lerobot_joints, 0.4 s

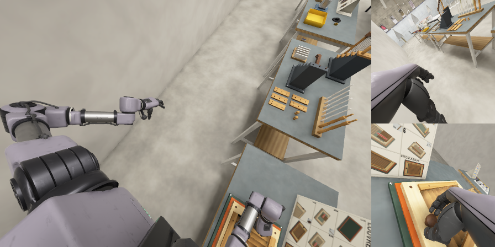R joints 2 9 71 -17 -99 134, 315 -434 61, 1 2 -100, -71 -70 -2, 36, tips 14 21 124, 23 71 126, 5 72 125, -12 41 58, -28 40 52. L joints -44 71 122 14 -35 59, 361 438 260, 0 0 -100, -100 0 0, 96, tips 15 12 123, 26 -105 124, 5 -106 125, -16 -106 122, -40 -102 103. Torso joints 743. Base. Camera 204 40 954, 30 27 -92, 67 -74 0
{"right_j1.pos": 2.5, "right_j2.pos": 8.9, "right_j3.pos": 70.7, "right_j4.pos": -16.7, "right_j5.pos": -98.5, "right_j6.pos": 134.0, "right_grip.pos": 37, "right_thumb_x.pos": 14.3, "right_thumb_y.pos": 20.9, "right_thumb_z.pos": 124.2, "right_index_x.pos": 22.6, "right_index_y.pos": 71.0, "right_index_z.pos": 125.6, "right_middle_x.pos": 5.0, "right_middle_y.pos": 72.0, "right_middle_z.pos": 125.1, "right_ring_x.pos": -11.6, "right_ring_y.pos": 41.3, "right_ring_z.pos": 58.4, "right_little_x.pos": -27.6, "right_little_y.pos": 39.8, "right_little_z.pos": 52.5, "left_j1.pos": -44.3, "left_j2.pos": 71.0, "left_j3.pos": 121.5, "left_j4.pos": 14.4, "left_j5.pos": -35.3, "left_j6.pos": 58.9, "left_grip.pos": 100, "left_thumb_x.pos": 15.0, "left_thumb_y.pos": 12.0, "left_thumb_z.pos": 123.1, "left_index_x.pos": 25.9, "left_index_y.pos": -105.4, "left_index_z.pos": 124.4, "left_middle_x.pos": 5.0, "left_middle_y.pos": -106.2, "left_middle_z.pos": 125.3, "left_ring_x.pos": -16.1, "left_ring_y.pos": -106.3, "left_ring_z.pos": 121.7, "left_little_x.pos": -39.7, "left_little_y.pos": -102.0, "left_little_z.pos": 103.2, "t1.pos": 742.8, "forward.pos": 0.0, "left.pos": 0.0, "turn_left.pos": 0.0}

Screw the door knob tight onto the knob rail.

{"right_j1.pos": -12.3, "right_j2.pos": 8.3, "right_j3.pos": 83.3, "right_j4.pos": -29.8, "right_j5.pos": -72.0, "right_j6.pos": 98.4, "right_grip.pos": 38, "right_thumb_x.pos": 15.3, "right_thumb_y.pos": 20.5, "right_thumb_z.pos": 124.2, "right_index_x.pos": 22.7, "right_index_y.pos": 71.8, "right_index_z.pos": 125.6, "right_middle_x.pos": 5.0, "right_middle_y.pos": 72.7, "right_middle_z.pos": 125.0, "right_ring_x.pos": -11.5, "right_ring_y.pos": 40.2, "right_ring_z.pos": 65.3, "right_little_x.pos": -27.3, "right_little_y.pos": 38.1, "right_little_z.pos": 59.0, "left_j1.pos": -44.2, "left_j2.pos": 70.9, "left_j3.pos": 121.5, "left_j4.pos": 14.4, "left_j5.pos": -35.3, "left_j6.pos": 58.8, "left_grip.pos": 100, "left_thumb_x.pos": 15.0, "left_thumb_y.pos": 11.9, "left_thumb_z.pos": 123.1, "left_index_x.pos": 25.9, "left_index_y.pos": -105.4, "left_index_z.pos": 124.4, "left_middle_x.pos": 5.0, "left_middle_y.pos": -106.2, "left_middle_z.pos": 125.3, "left_ring_x.pos": -16.1, "left_ring_y.pos": -106.3, "left_ring_z.pos": 121.7, "left_little_x.pos": -39.7, "left_little_y.pos": -102.0, "left_little_z.pos": 103.2, "t1.pos": 742.8, "forward.pos": 0.0, "left.pos": 0.0, "turn_left.pos": 0.0}
